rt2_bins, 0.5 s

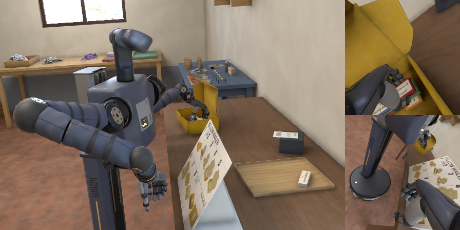R 271 -359 915, 0 0 -100, -17 99 0, 42, tips 15 18 124, 21 75 126, 4 75 125, -12 75 121, -28 78 109. L 179 656 838, 0 0 -100, -85 -53 0, 37, tips 15 -20 124, 21 -72 125, 4 -72 125, -13 -71 122, -28 -69 110. Base. Camera 691 -1257 1517, -32 90 -31, 95 32 -6

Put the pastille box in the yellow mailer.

0 128 128 128 128 128 128 144 128 128 128 128 128 128 128 128 128 128 128 128 128 128 128 128 128 126 128 128 128 139 128 147 131 128 116 130 128 120 129 128 122 129 128 124 128 128 128 128
